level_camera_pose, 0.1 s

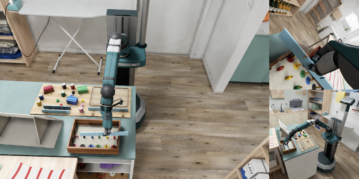R -103 1012 600, -16 98 -14, 12 -12 -99, 0, tips 15 39 123, 22 51 125, 4 51 125. Base. Camera 1133, 4 73 68, 100 -6 0
R474753400484598486512488401000t500500500i500500500m500500500 B500500500

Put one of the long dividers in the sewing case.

R467753400483598487509488401000t506532484i497481490m501486491
